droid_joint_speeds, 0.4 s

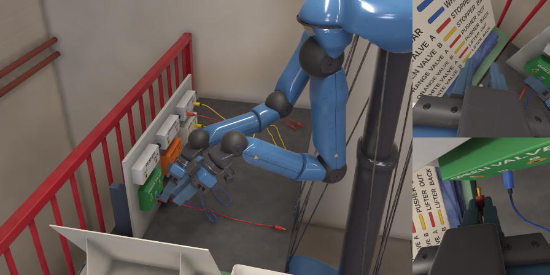R joints -45 26 63 2 -51 50, 534 249 165, 41 46 -78, 1 -86 -50, 12. L joints 27 -16 136 -1 -72 1, 429 398 308, 65 35 -67, 47 -88 0, 28. Torso joints 806. Base. Camera 32 1381 1157, 25 -81 -53, -96 -28 -3

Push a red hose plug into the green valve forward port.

[0.04, 0.06, -0.13, 0.04, 0.06, -0.06, 1.00, 0.00, 0.00, 0.00, 0.00, 0.00, 0.00, 0.70, 0.000, 0.000, 0.000, 0.000]
